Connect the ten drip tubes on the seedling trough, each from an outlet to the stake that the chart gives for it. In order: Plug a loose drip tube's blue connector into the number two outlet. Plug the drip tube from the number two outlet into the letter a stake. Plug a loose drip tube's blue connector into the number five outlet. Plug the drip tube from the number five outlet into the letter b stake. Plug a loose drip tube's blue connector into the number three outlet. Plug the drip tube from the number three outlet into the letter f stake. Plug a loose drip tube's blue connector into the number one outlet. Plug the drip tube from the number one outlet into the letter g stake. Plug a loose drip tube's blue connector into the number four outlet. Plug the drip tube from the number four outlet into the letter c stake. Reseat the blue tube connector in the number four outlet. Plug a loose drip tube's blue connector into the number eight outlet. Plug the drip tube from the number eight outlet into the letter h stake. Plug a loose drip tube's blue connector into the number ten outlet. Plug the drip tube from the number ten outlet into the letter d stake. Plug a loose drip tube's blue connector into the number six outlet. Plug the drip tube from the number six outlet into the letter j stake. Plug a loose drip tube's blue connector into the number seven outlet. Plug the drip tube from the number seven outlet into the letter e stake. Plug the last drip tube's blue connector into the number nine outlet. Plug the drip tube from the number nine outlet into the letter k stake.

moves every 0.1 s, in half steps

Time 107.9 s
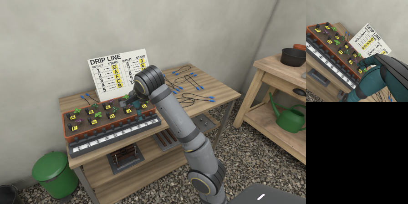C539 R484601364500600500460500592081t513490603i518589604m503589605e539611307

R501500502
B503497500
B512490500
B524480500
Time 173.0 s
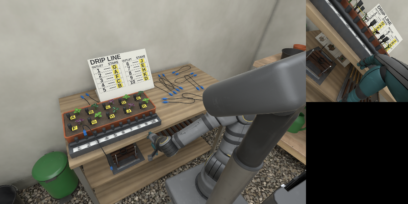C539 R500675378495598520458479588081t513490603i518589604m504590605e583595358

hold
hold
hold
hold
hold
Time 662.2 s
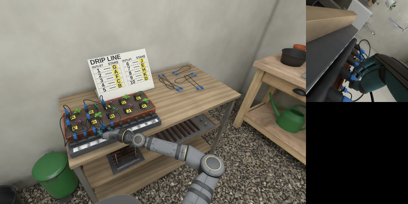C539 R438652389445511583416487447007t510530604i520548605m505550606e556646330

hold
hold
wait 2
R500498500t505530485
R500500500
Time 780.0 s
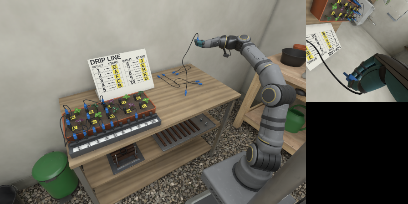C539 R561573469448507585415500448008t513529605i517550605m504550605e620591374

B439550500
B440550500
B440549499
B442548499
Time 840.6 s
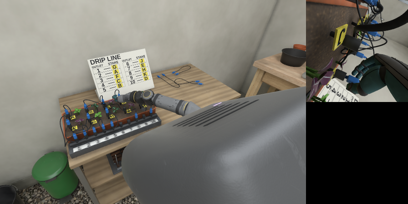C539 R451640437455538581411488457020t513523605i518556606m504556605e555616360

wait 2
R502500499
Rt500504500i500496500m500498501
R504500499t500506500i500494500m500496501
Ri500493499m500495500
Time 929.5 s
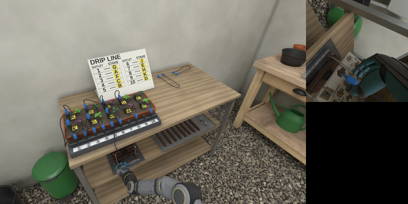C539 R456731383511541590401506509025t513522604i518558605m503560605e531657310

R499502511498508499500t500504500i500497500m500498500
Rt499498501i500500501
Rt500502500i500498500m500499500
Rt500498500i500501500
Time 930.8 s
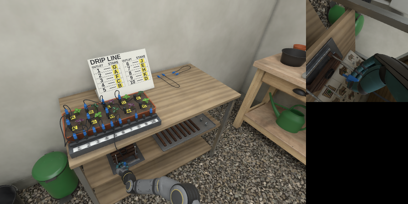C539 R456731384513542590401507512011t513527605i518550606m504551605e529658309

Rm500495500
Rt500502499i500497499m500501500
Rt500510497i500493498m500500499
Rt501516495i499490496m500499498
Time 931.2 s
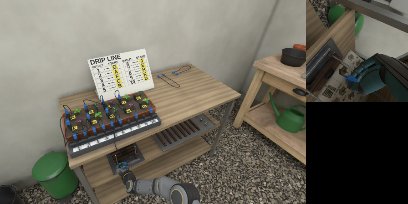C539 R456731384513542590401507512010t512527604i518549605m503550605e529658309

Rt502518494i499489496m500495498
hold
Rt502516495
Ri499488496
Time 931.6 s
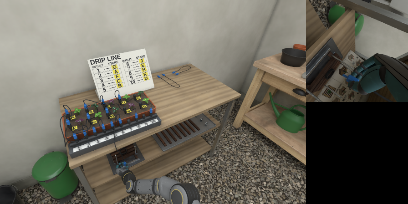C539 R456731384513542590401507512008t512529604i518549606m503550605e529658309

R505494494500498500500
R507484481498492501500e524482503
R514468463499486502500
R519448444499480502500
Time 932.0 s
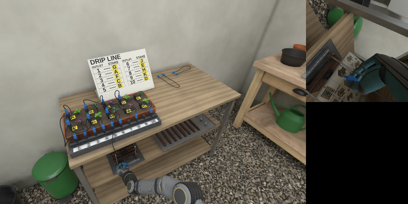C539 R457729381509542590400506508008t512528604i517549606m503550605e531655310

R521424436499474504500
R517400439499468502500e575410486
R511380451497466503500
R506366465497464503500
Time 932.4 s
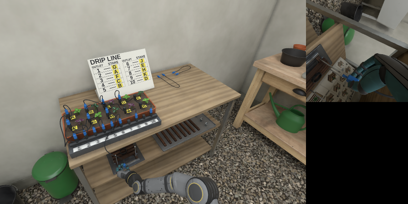C539 R459717373497543590400505494008t512529604i517549606m503550605e542643308

R502358477497466503500
R501356483497466503500
R500356487497466503500
R499358490497466505500
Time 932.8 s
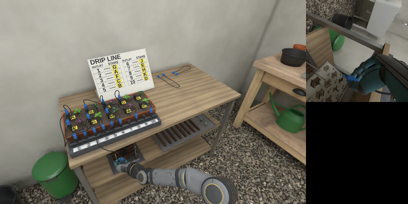C539 R458694369478545587403502475008t512529604i517549606m503550605e551631303

R499356490497466505500
R502354491499468504500
R503352495499470502500
R500352500499474502500e529488485
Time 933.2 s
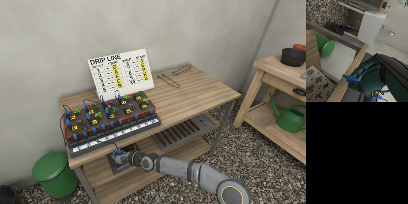C539 R458672368464545582409500459008t512529604i517549606m503550605e561629300

R496352507499480502500
R491354513
R489356514
R487356514
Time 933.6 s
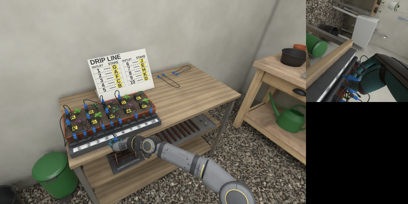C539 R456651369458545579412499453008t512529604i517549606m503550605e561625297

R489358514
R489358514
R494364514
R496370514
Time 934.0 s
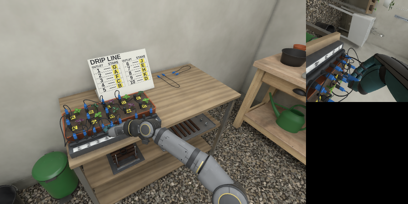C539 R455630371458545579412499453008t512529604i517548606m503550605e554621295

R498386513
R497406511
R496432507
R497460505
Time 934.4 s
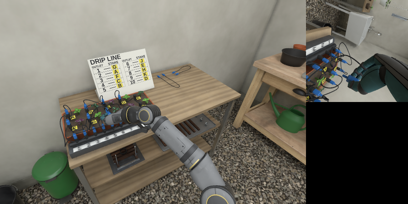C539 R454616373458545579412499453008t512529604i517548606m503550605e545621295

hold
hold
hold
hold
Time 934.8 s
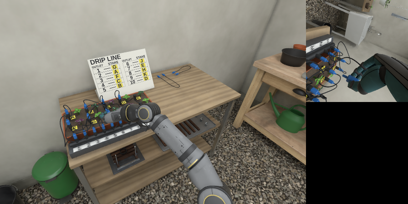C539 R454615373458545579412499453008t512529604i517548606m503550605e543621295

R502498499
hold
R502494499
R502482499e500484500
R501464502t503515495i500488495e498466499
R501444502e496450499
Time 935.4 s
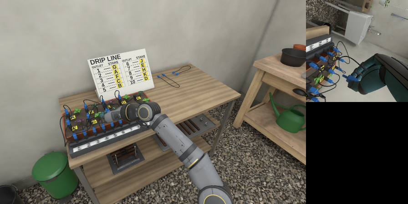C539 R454613373458545579412499453008t512529604i517548606m503550605e543620295

R501430502e490442501
R500428500e492440500
R500432500e496440499
R502442499e504438499
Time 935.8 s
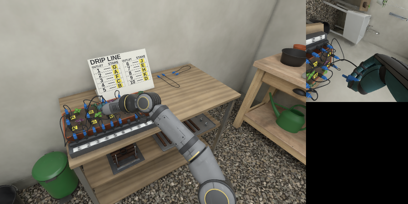C539 R454602373458545579412499453008t513528604i518548606m503550605e542611295

R502456501e510444499
hold
hold
R500496500
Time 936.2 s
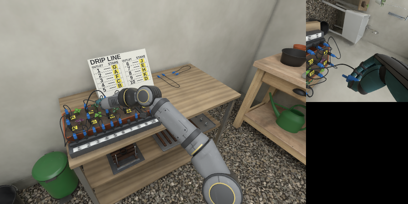C539 R454597373458545579412499453008t513528604i518548606m503550605e543604295

R500498500
hold
hold
B503499500
B513495500
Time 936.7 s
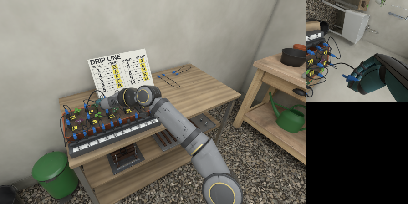C539 R454597373458545579412499453008t513528604i518548606m503550605e543604295

B527490501
B542484501
B552480501
B557478501
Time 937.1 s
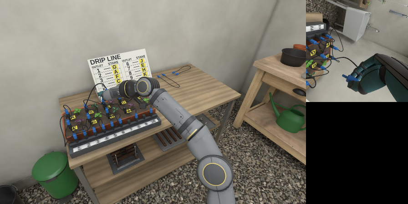C539 R453597388458545579412499453008t513528604i518548606m503550605e542604310

B556479501
B551481501
B540485501
B526490501
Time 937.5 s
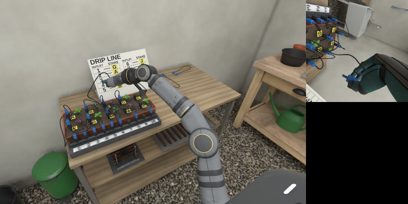C539 R452597410457545578412499453008t513528604i518548606m503550605e541604332

hold
hold
hold
hold
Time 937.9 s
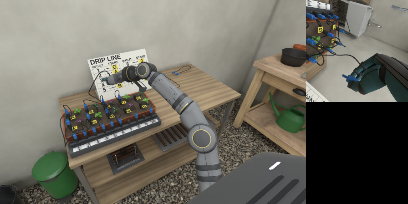C539 R451597412457545579412499453008t513528604i518548606m503550605e541604335

hold
hold
hold
hold
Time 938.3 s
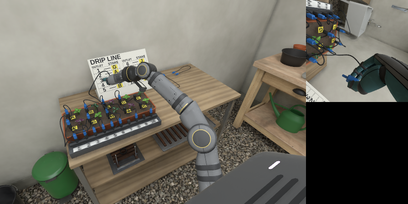C539 R451597412457545579412499453008t513528604i518548606m503550605e541604335

R511506503
R522514504
R537528506
R546540507
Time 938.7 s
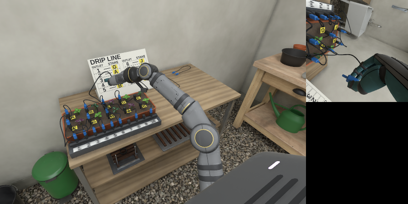C539 R454599413457545579412499453008t513528604i518548606m503550605e544603334

R551556512500502500500
R550570515
R538582516
R523588516
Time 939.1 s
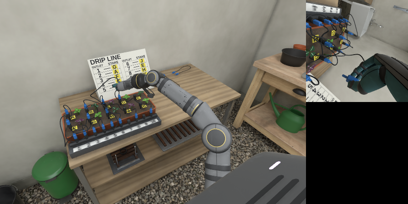C539 R461608415458544579411499454008t513528604i518548606m503550605e553603334

R508588514
R500586513
R497572511
R496556507
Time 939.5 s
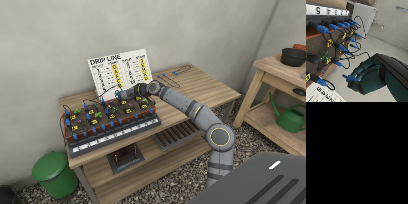C539 R462621417458545579411499454008t513528604i518548606m503550605e557607336

R497534505
R499518502
hold
hold
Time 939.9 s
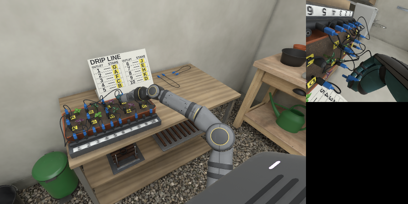C539 R461625417458545579411499454008t513528604i518548606m503550605e558608338

hold
hold
R502504499
R502510501498500501500
R502518499
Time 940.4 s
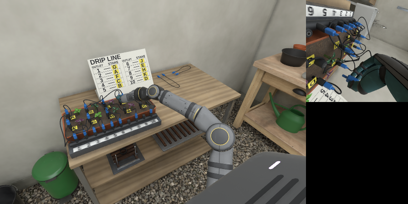C539 R461626417458545579411499454008t513528604i518548606m503550605e558608338

R502524499
R502530499
R500534500498500501500
R500536500
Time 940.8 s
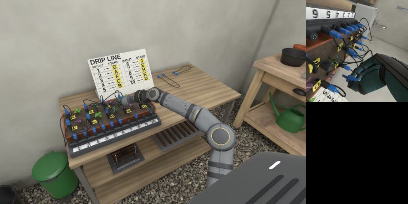C539 R461630417458545579411499454008t513528604i518548606m503550605e559610338

R500536500
R500530500
R502524499
hold
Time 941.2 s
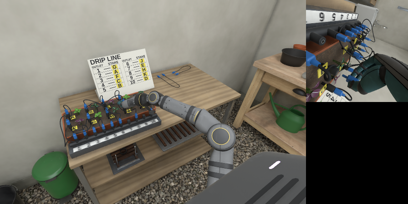C539 R461635417458546578411498454008t513528604i518548606m503550605e560612340

hold
hold
hold
R499502502
R497504503
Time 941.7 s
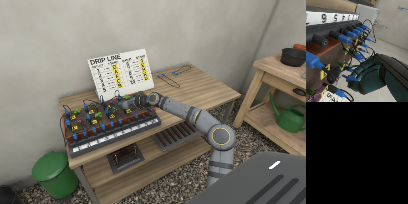C539 R461636417458546578411498453008t513528604i518548606m503550605e561612340

R497506503
R497506503
hold
R499502502t503515495i499488495m501495497
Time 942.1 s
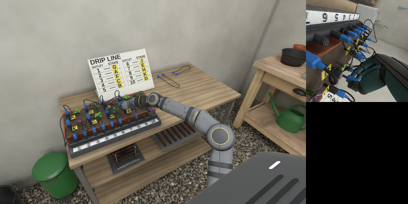C539 R461637418458546578411498453008t513528604i518548606m503550605e560612340

hold
hold
hold
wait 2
R502500499
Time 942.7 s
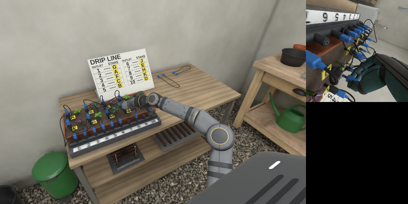C539 R461637418458546578411498453008t513528604i518548605m504549604e560613340

hold
R502502499
R502504499
hold
R502504499
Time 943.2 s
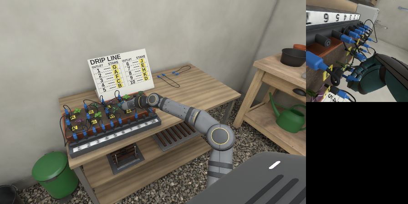C539 R461638418458546578411498453008t513528604i518548605m504549604e560613340

R500504500
R500504500
R501504502
R501504502
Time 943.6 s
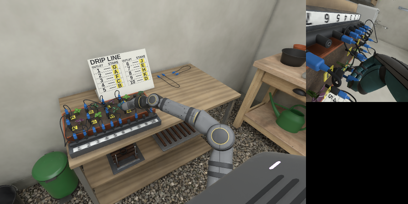C539 R461638418458546578411498453008t513528604i518548605m504549604e560613341

R501504502
R501504502
hold
R501504502m499496499
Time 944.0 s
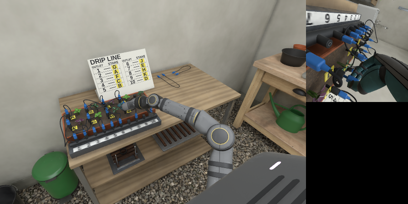C539 R461639418458546578412498453008t513528604i518548605m504549604e560613341

hold
hold
Rt504523491i499482492m501493497
R502502499t505530485i498478488m501490495
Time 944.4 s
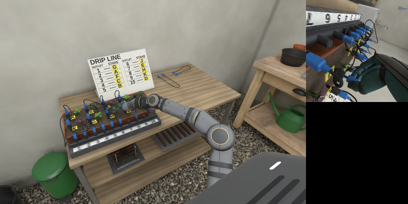C539 R461639418458546578411498453007t512528604i515548605m504549605e560613341

R502502499
R502504499t506532484i501477488
R502506499
R502508499
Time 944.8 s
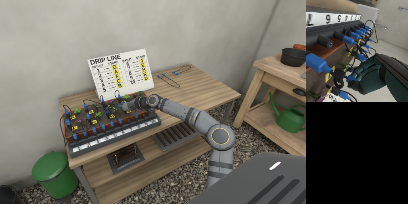C539 R461639417458546578412498453007t513528604i518547605m504548604e561613341

R502508499
R502508501
R502510501
R501512502
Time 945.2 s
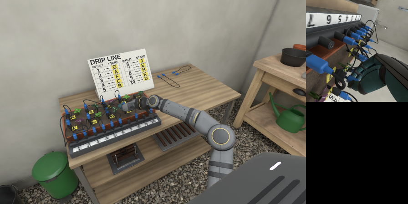C539 R461640417458545579411498454007t513528604i518547605m504548604e561614341

R501512502
R501512502
R501514502
R502514501
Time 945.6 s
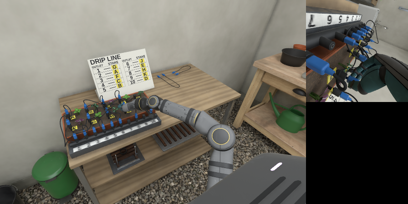C539 R461640417458545579411498454007t512528604i518547605m504549604e561614341

R502516501
hold
R502514501
R502514501
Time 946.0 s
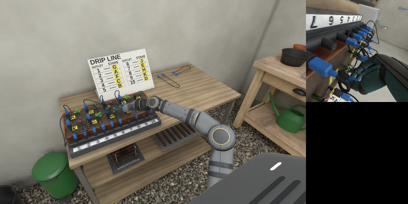C539 R461641417458545579411498453007t511528604i518547605m504549604e561614341

R502514501
R502516501
R502518501
Rt509532484
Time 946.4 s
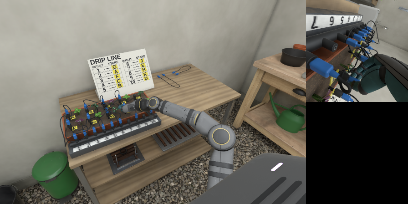C539 R461642417458545579411498454007t510529604i518547605m504549604e562615341

R501518502
hold
Rt507532483i498479489
hold
hold
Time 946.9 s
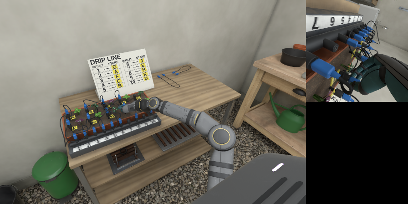C539 R461642417458545579411498454006t508529604i518547605m504549604e562615341

hold
R501504502
R501496502
R501492502
hold
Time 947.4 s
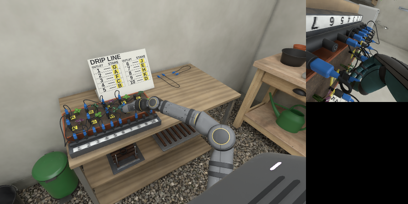C539 R461642417458546578411498454007t509529604i518547605m504549604e562614341

hold
R501496502500500500500
hold
hold
